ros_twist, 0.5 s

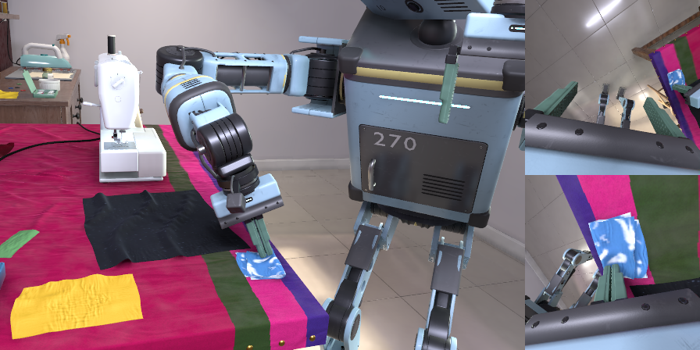R 469 -188 17, -22 31 -93, 57 -73 -38, 1. L 505 127 296, 0 0 -100, 0 -100 0, 110. Camera 1134 108 375, -87 -40 -29, -44 89 7

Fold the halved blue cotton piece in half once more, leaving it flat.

right_twist: {linear: {x: -0.005, y: 0.003, z: -0.006}, angular: {x: -0.48, y: -0.36, z: -0.01}}
right_gripper: {position: 0.007}
left_twist: {linear: {x: 0.000, y: 0.000, z: 0.000}, angular: {x: 0.00, y: 0.00, z: 0.00}}
left_gripper: {position: 0.110}
